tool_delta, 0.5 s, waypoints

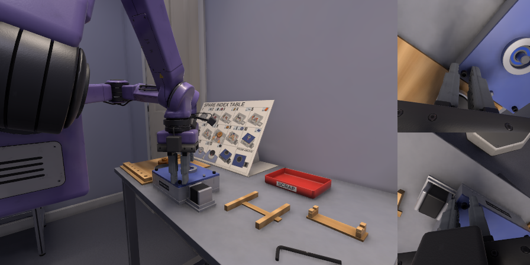R -53 184 486, 0 100 0, -98 0 18, 18. L -42 184 667, 0 100 0, -41 0 -91, 18. Base. Camera 253, 0 14 99, 100 2 0

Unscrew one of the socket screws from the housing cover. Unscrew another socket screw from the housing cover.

R500501500501500387482 L500500500500500387482 B500500500
